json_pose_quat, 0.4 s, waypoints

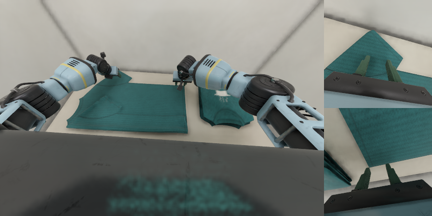R 662 -82 855, 36 0 -93, 0 100 0, 44. L 713 367 853, 53 0 -85, 0 -100 0, 46. Base. Camera 141 5 1374, 53 4 -85, 7 -100 0
{"right": {"position": [0.662, -0.082, 0.855], "rotation": [0.186, 0.000, 0.983, 0.001], "gripper": 0.044}, "left": {"position": [0.713, 0.367, 0.853], "rotation": [0.001, -0.961, -0.001, -0.278], "gripper": 0.046}, "base": [0.000, 0.000, 0.000]}

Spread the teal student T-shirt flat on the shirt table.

{"right": {"position": [0.687, -0.086, 0.819], "rotation": [0.223, -0.001, 0.975, 0.000]}, "left": {"position": [0.740, 0.368, 0.821], "rotation": [0.001, -0.951, 0.000, -0.309]}}
